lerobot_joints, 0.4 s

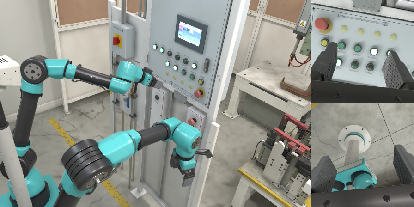R joints -2 6 102 -21 74 25, 482 -396 1190, 0 0 -100, -29 -96 0, 94. L joints -34 21 97 -76 36 74, 677 27 1346, 86 -6 -51, 6 100 -1, 75. Camera -116 -870 2022, 56 62 -56, 77 -63 7
{"right_j1.pos": -2.2, "right_j2.pos": 5.7, "right_j3.pos": 102.1, "right_j4.pos": -20.7, "right_j5.pos": 74.1, "right_j6.pos": 25.2, "right_grip.pos": 100, "left_j1.pos": -33.7, "left_j2.pos": 20.9, "left_j3.pos": 96.6, "left_j4.pos": -75.9, "left_j5.pos": 36.4, "left_j6.pos": 74.2, "left_grip.pos": 80}

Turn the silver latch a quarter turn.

{"right_j1.pos": -1.6, "right_j2.pos": 5.5, "right_j3.pos": 102.2, "right_j4.pos": -20.8, "right_j5.pos": 74.0, "right_j6.pos": 24.7, "right_grip.pos": 100, "left_j1.pos": -32.8, "left_j2.pos": 24.2, "left_j3.pos": 95.8, "left_j4.pos": -102.6, "left_j5.pos": 34.0, "left_j6.pos": 96.7, "left_grip.pos": 77}
